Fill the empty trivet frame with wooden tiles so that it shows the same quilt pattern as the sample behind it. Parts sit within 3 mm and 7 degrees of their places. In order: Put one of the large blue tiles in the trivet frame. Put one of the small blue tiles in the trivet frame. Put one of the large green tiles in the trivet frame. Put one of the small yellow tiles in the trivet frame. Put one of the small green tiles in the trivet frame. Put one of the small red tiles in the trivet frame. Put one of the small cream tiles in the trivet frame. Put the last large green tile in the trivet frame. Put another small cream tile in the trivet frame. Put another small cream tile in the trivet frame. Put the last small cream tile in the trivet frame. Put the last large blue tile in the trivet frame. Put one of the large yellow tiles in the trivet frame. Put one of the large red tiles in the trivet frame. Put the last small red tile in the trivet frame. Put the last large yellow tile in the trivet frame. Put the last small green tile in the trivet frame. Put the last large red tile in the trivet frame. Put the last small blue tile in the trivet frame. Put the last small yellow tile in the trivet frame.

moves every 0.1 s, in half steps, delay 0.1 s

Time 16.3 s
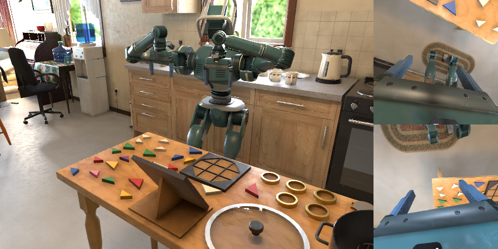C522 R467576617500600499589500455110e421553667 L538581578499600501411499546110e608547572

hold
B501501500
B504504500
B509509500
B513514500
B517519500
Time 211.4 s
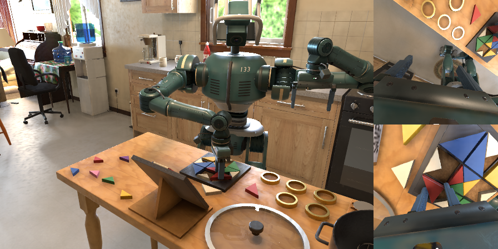C522 R531644482501600500486500599041e465578515 L614582494499600501405499530110e677560516

hold
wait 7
R500502500
R500502500500502500500
hold
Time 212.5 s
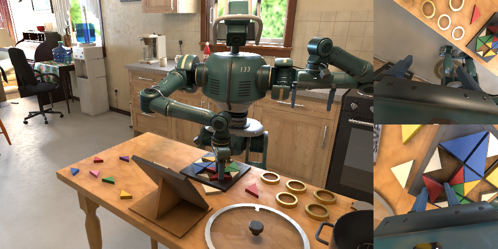C522 R531644482501600500486500599041e465579515 L614582494499600501405499530110e677560516

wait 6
R501500502
hold
hold
hold
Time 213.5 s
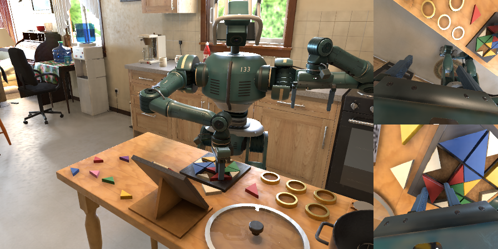C522 R531644482501600500487500599041e465579515 L614582494499600501405499530110e677560516

hold
hold
hold
R501500502500500500504
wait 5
R499498498
R499494498
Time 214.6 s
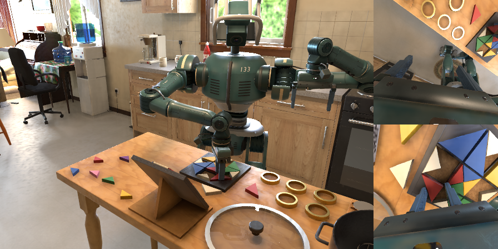C522 R532644483501600500487500599045e465579515 L614582494499600501405499530110e677560516

R499490498
R500486500
R500486500
R501490502
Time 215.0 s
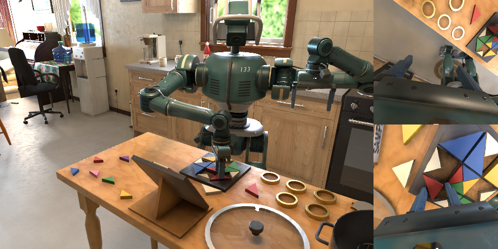C522 R531642482501600500487500599045e465578515 L614582494499600501405499530110e677560516

R501494502
hold
hold
hold
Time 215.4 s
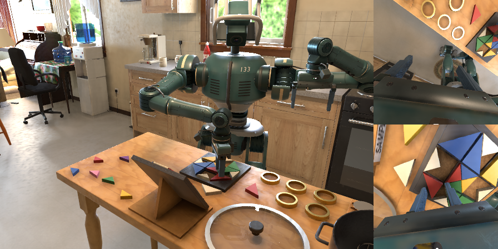C522 R531641482501600500487500599045e465577515 L614582494499600501405499530110e677560516

R487492503500502500495
R473484508500504500500
R457484511500508500500
R442488516500510500500
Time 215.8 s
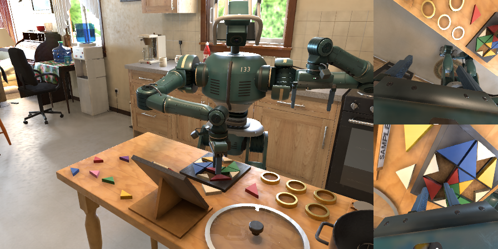C522 R528639484501600500489500599040e462576516 L614582494499600501405499530110e677560516

R423494522500512500500
R410498525500514500500
R406500526500516500500
R409502524503516500500
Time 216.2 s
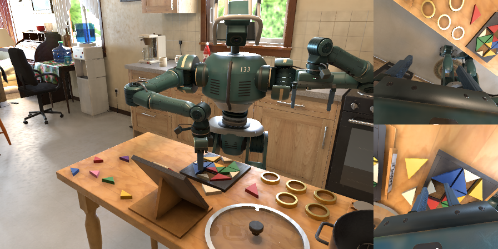C522 R511637489501600499499501600040e449575525 L614582494499600501405499530110e677560516

R411502522503516500500
R408502522500516500500
R405502525500516500500e447488573
R403500526501516502500
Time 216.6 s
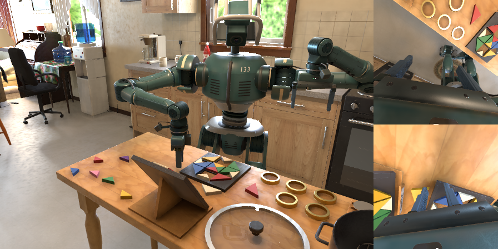C522 R491638494501600500511500599040e435574540 L614582494499600501405499530110e677560516

R405500525501516502500
R408502525500516500500
R409500524500516500500
R409500524500514500500
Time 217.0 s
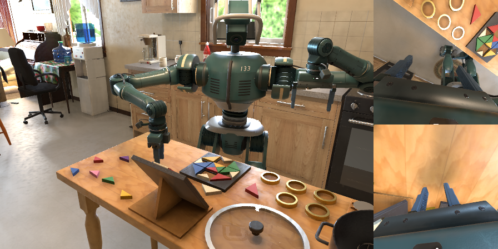C522 R470638500501600500523500597040e426572556 L614582494499600501405499530110e677559517

R408500525501514502500
R409498527501516502500
R409498527500516500500
R409500527500516500500
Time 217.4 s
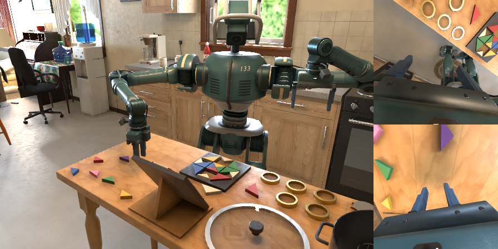C522 R451637505501600500534500594040e422571571 L614582494499600501405499530110e677559517

R405502525498516501500
R406500524498516501500
R411500522501516502500
R413500523501516502500
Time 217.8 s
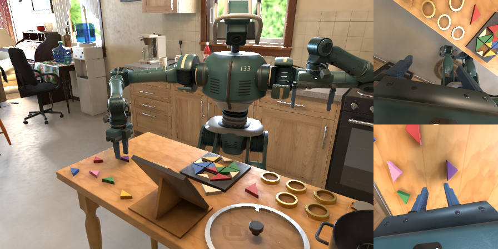C522 R431638511501600499545500589040e421570583 L614582494499600501405499530110e677559517

R410500525500516500500
R409500527500516500500
R420506525500514500500
R435512520501512502500
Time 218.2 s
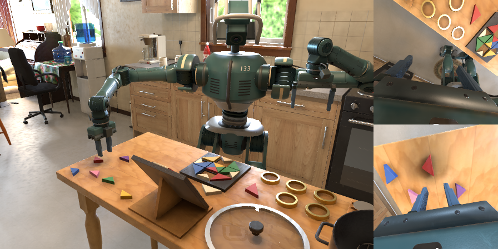C522 R412638517501600500555500583040e421569589 L614582494499600500405499530110e677559517

R452520515501508502500
R467528511498506501500
R484532506
R494528502
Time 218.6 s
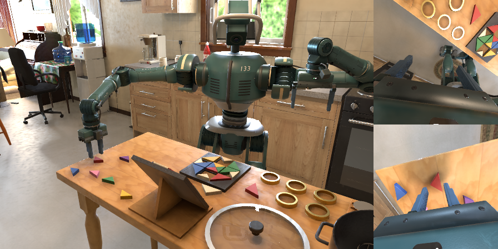C522 R402643520501600499560500580040e421570590 L614582494499600501405499530110e677559517

R499522498
R502516499
hold
R502502499
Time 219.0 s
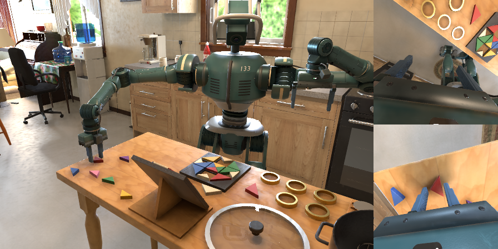C522 R402647520501600499560500580040e421571589 L614582494499600501405499530110e677559517

hold
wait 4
R500500500500500500497
hold
hold
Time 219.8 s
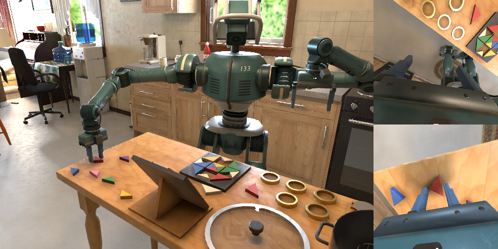C522 R402647520501600499560500580037e421571589 L614582494499600501405499530110e677559517

R500500500500500500497
hold
R500500500500500500497
hold
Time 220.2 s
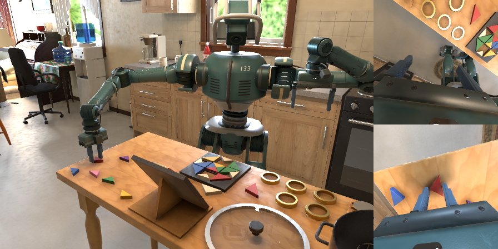C522 R402647520501600499560500580031e421571589 L614582494499600501405499530110e677559517

R500500500500500500497
hold
R500500500500500500497
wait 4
R500482500
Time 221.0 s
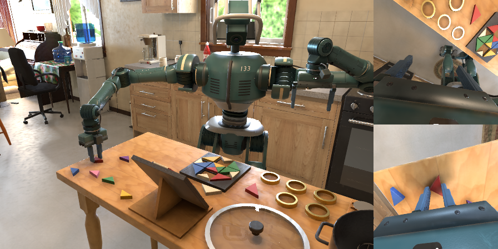C522 R402647520501600499560500580028e421571589 L614582494499600501405499530110e677559517

R503462500
R509458498500496500500
R514466495502488499500
R526476493502482499500
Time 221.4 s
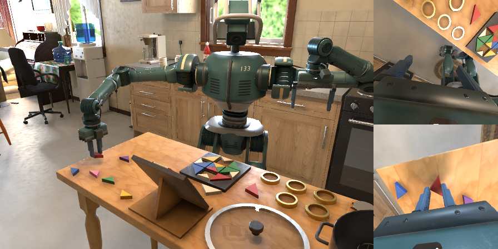C522 R404640519501600499558500582028e421569590 L614582494499600501405499530110e677559517

R537486491500476500500
R549492489500468500500
R555498487500464500500
R556500485500464500500e498496489
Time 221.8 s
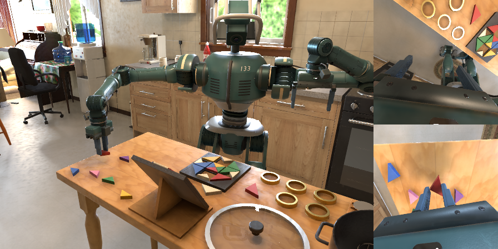C522 R412637517501600500540500592028e421569590 L614582494499600501405499530110e677559517

R559502485500464500500
R560502487500462500500
R560504490500462500500
R557500490500462500500
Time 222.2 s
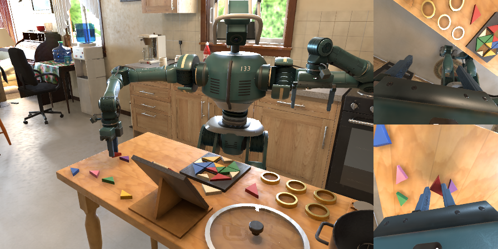C522 R425638514500600500513500599028e421569588 L614582494499600501405499530110e677559517

R559500488502462499500
R558500487502462499500
R555500487499464498500e500496476
R555498487499464498500
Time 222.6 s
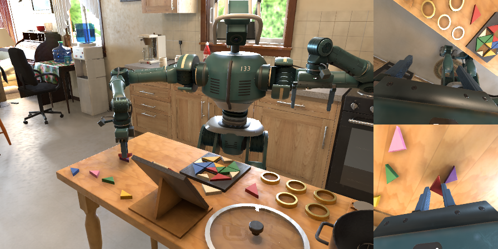C522 R437638511501600501484500599028e421570583 L614582494499600501405499530110e677559517

R555498487500462500500
R556500485500462500500
R556500485500462500500
R556500485500462500500
